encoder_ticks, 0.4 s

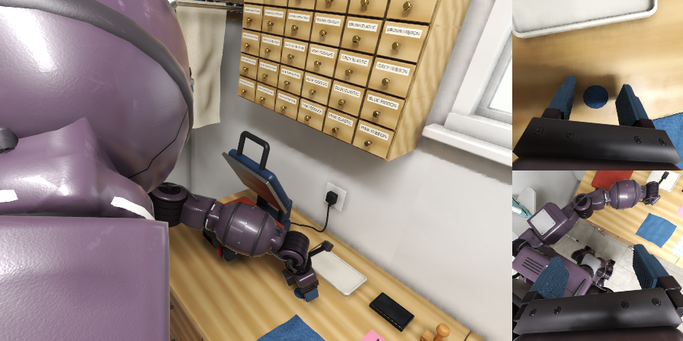R joints 35 131 58 109 -34 84 -148, 391 -174 1415, 41 43 -80, 60 -79 -12, 94. L joints 109 3 -76 36 -113 64 -139, 810 -198 826, 36 -12 -93, -33 -94 -1, 60. Torso joints 130. Camera 245 -548 1529, 60 65 -47, 76 -64 9
2443,3535,2712,3289,1665,3006,359,94,3283,2086,1181,2458,766,2771,465,60,130

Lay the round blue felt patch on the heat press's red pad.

2442,3534,2712,3289,1665,3006,359,94,3278,2074,1179,2436,765,2758,456,60,130
